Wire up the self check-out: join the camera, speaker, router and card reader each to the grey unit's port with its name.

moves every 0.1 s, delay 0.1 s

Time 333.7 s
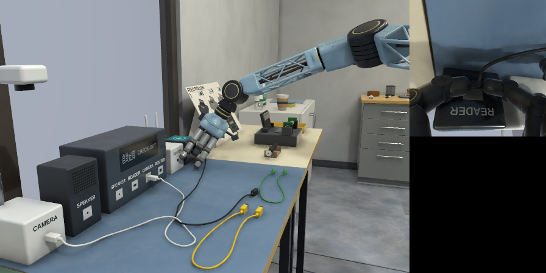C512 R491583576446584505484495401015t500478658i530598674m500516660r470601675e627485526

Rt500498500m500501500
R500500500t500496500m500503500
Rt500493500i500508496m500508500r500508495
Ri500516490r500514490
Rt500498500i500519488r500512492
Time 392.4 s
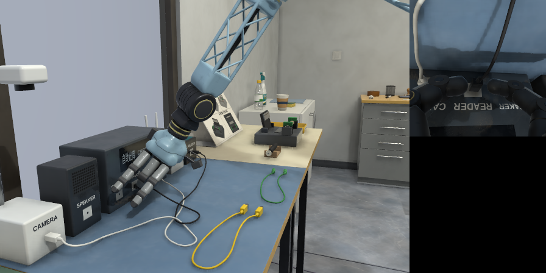C512 R459580483448584512470495405026t500474658i530624657m500523660r470623659e563430454

R503501500502503500500
hold
hold
hold
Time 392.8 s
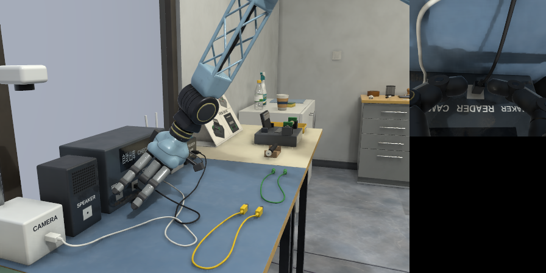C512 R460580483448584515468497405026t500474658i530624657m500523660r470623659e560429447

hold
R499500499t500501500m500499500r500502498
R499501498t500504500m500496500
R499502498t500505500m500495500
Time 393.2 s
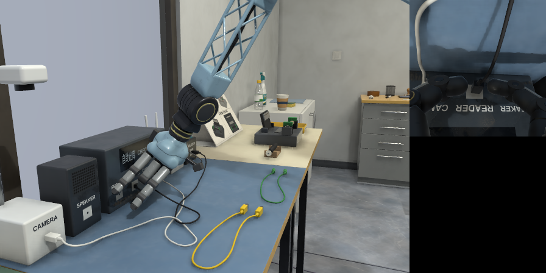C512 R460580483448584515467497405025t500475658i530624657m500523660r470622659e559429446

R498502497t500505500m500495500
R498501498t500504500m500495500
R499501499t500503500m500495500
Rt500503500
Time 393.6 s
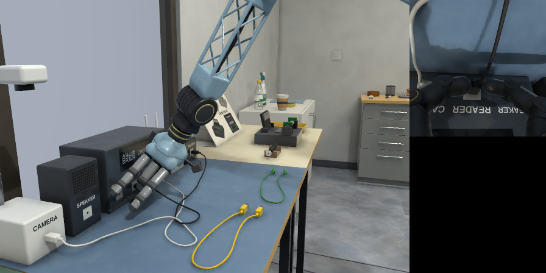C512 R459581482448584515468497405015t500479658i530624657m500517660r470622660e559430445

Rt500501500m500499500
Rt500503498i500498502m500495497r500502498
Rt500501499i500501500m500499500r500503497
Ri500501500m500498499
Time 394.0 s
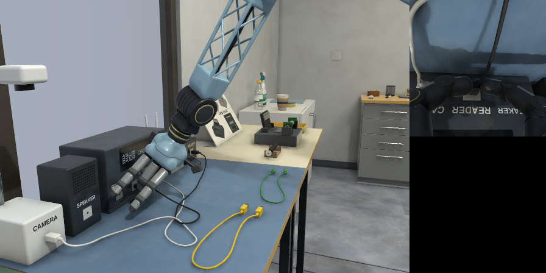C512 R459581482448584515467497405008t500482658i530624657m500513659r470621660e559430445

Rt500503498i500496503m500495498r500501499
Rt500501501i500499500m500502501r500505496
Ri500501499
R499500501t500500501r500504497
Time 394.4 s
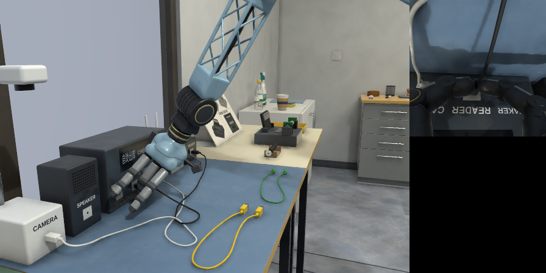C512 R459581482448584515467497405005t500484657i530622659m500511659r470623659e559430445

R498500502
R498500503
R497499503
R496499502
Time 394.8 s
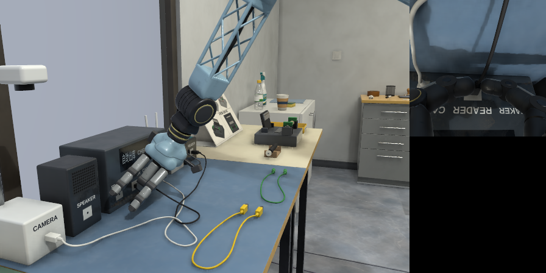C512 R459581483448584515467497406007t500484657i530625657m500514660r470624658e559430447

R495499502
R494500501
R494501502
R493501502t500499502
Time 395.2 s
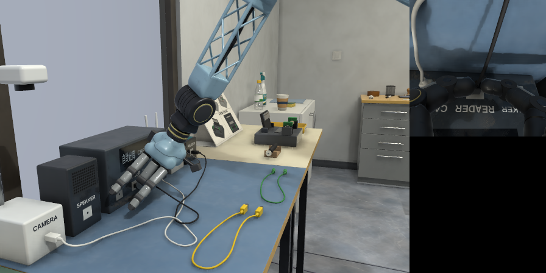C512 R459581484448584516467497406007t500484656i530625657m500514660r470624658e560431449

hold
R492500501t500498504
R491500501
Rt500497505m500499500
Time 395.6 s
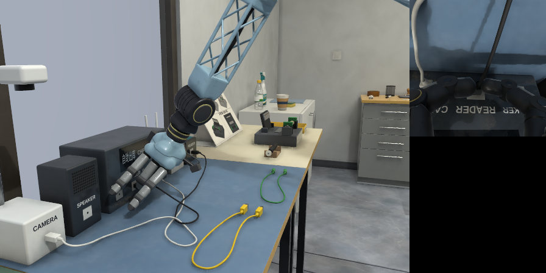C512 R459581484448584516467497406006t500486656i530625657m500514660r470624658e560431449

Rm500499500
Rt500496506
Rt500495506
hold
